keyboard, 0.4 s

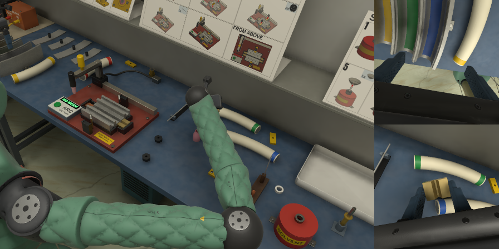R 180 855 1034, 40 69 61, 91 -38 -17, 43. L -787 825 1376, 0 100 0, 80 0 -61, 110. Camera 992, 6 68 73, 100 -8 0

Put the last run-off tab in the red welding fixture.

R> a98 f7 w7 k11 q9 j2 x6
